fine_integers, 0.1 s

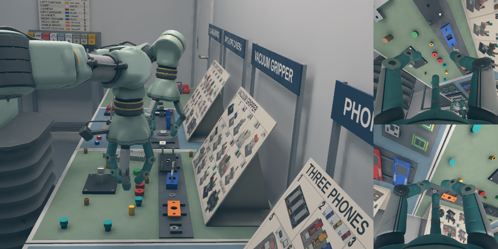R 452 -256 149, -1 0 -100, 10 99 0, 27, tips 0 -21 147, 19 10 146, -19 10 146. L 519 59 164, -11 -10 -99, 99 -9 -10, 66, tips 0 41 147, 35 -20 146, -35 -21 147. Base. Camera 504 -1087 523, 8 96 -28, 100 -7 4
45152,-25555,14948,-1643,-31314,-40,2668,0,-2132,14659,1863,1042,14627,-1865,1042,14627,51950,5918,16439,-23062,-21158,2322,6554,0,4068,14664,3546,-2032,14646,-3521,-2054,14656,0,0,0

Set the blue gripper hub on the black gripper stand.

45152,-25569,14936,-1640,-31313,-49,2756,0,-2196,14617,1817,995,14639,-1819,995,14639,54917,4157,10995,-23057,-21336,289,6526,0,4155,14604,3514,-2065,14663,-3514,-2029,14665,2,16,4
